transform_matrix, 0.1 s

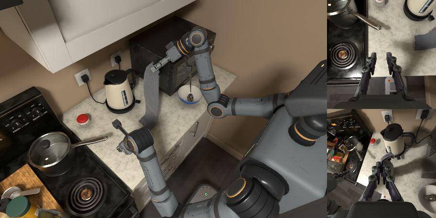R 630 -44 1272, 55 44 -71, 27 -90 -35, 4. L 534 261 1101, 53 -3 -85, 0 -100 3, 28. Camera 181 463 1816, 38 -50 -78, -76 -65 4
right matrix: 0.791 0.271 0.549 0.630 -0.003 -0.896 0.445 -0.044 0.612 -0.353 -0.707 1.272; gripper: 0.004
left matrix: 0.846 -0.002 0.533 0.534 0.016 -0.999 -0.029 0.261 0.533 0.033 -0.845 1.101; gripper: 0.028

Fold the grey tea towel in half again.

right matrix: 0.785 0.217 0.580 0.630 0.003 -0.938 0.347 -0.078 0.619 -0.270 -0.737 1.237; gripper: 0.005
left matrix: 0.846 -0.002 0.534 0.534 0.016 -0.999 -0.029 0.261 0.534 0.032 -0.845 1.101
